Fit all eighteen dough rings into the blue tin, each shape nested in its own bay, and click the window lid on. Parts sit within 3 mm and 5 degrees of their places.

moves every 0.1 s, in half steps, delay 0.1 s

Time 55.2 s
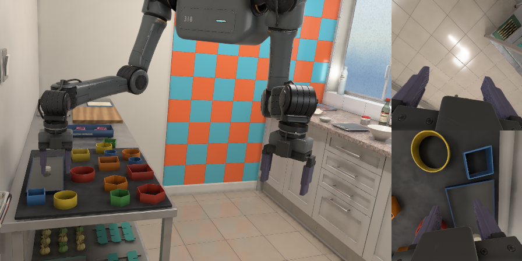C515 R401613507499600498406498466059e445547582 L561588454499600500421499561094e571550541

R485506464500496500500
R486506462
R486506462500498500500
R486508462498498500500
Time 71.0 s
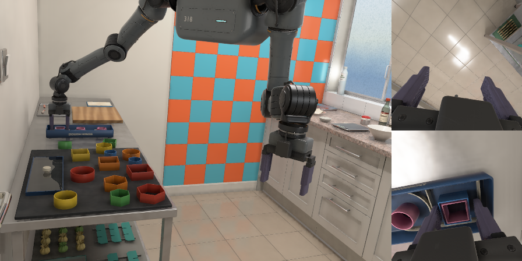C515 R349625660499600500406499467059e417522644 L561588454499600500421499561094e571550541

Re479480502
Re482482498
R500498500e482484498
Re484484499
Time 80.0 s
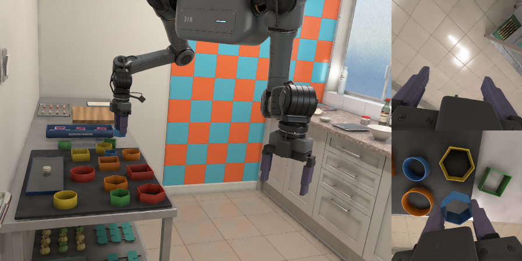C515 R428607619499600500443499582048e486522664 L561588454499600500421499561094e571550541

R451500583502512500500
R451502583502512500500
R453504584500512500500
R453504586500512500500
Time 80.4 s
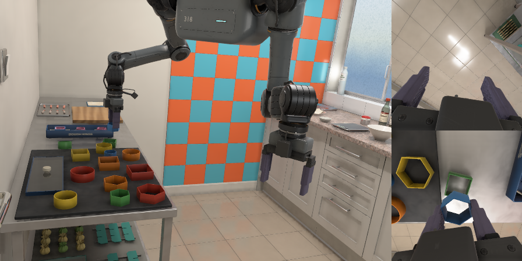C515 R417607637499600500451499587048e481517669 L561588454499600500421499561094e571550541

R451504585500512500500
R451508583500512500500
R453510582502510502500
R457512576502510502500
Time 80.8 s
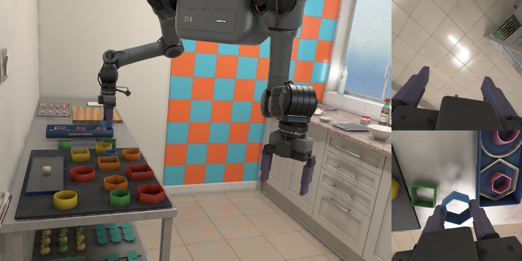C515 R406609656499600500459500591048e474515672 L561588454499600500421499561094e571550541

R459516573500510500500
R466520560500508500500
R476522546502506500500
R486522528502504500500
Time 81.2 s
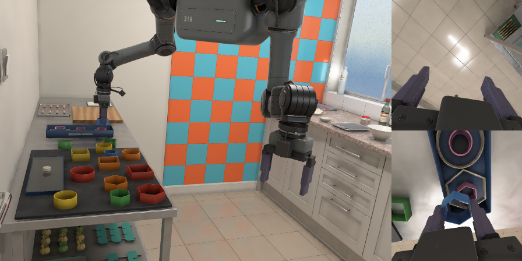C515 R397612672499600500465500594048e465514673 L561588454499600500421499561094e571550541

R493518513
R499510506
hold
R500500500500502500500
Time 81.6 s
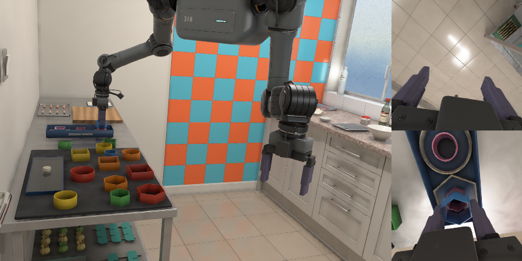C515 R395616676499600500467499594048e462515672 L561588454499600500421499561094e571550541

R500500500
hold
R502502498
R503504497500500498500
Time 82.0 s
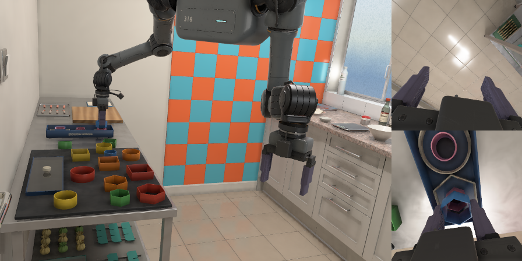C515 R395616676499600500468499595048e462515672 L561588454499600500421499561094e571550541

R500504498
R498504498
hold
hold
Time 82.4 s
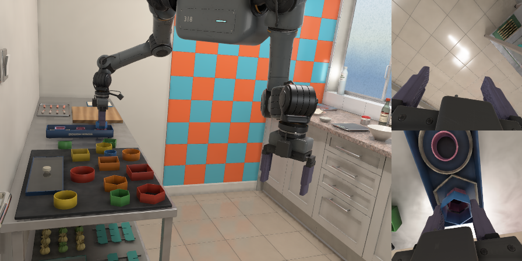C515 R395617676499600501468499595048e462516672 L561588454499600500421499561094e571550541

hold
R502500502
R502504502500498500500
R502508502
R500510502500498500500
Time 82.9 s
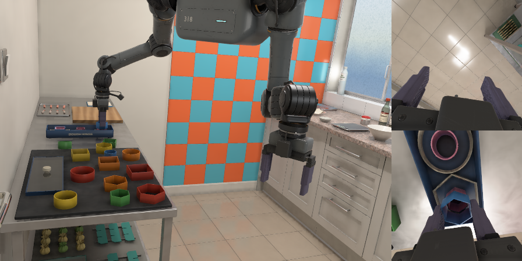C515 R396618676500600501467499594048e462516672 L561588454499600500421499561094e571550541

R500510502
R498510500
R500510500
R500510500
